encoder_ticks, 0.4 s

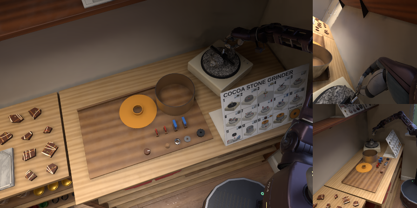R joints 16 126 -58 84 28 26 95, 365 -615 269, 38 -1 -92, 90 -23 38, 13, tips 13 21 104, 13 57 105, 5 38 55, -8 36 48, -18 35 44. Torso joints 632. Base. Camera 391 206 1156, 20 -43 -88, -95 -30 -7
2236,3477,1384,3009,2366,2347,3127,13,13,21,104,13,57,105,5,38,55,-8,36,48,-18,35,44,632,0,0,2048

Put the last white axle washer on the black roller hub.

2237,3478,1384,3012,2366,2345,3127,0,14,28,103,14,49,103,5,38,55,-8,35,48,-18,35,44,632,-24,-54,2064
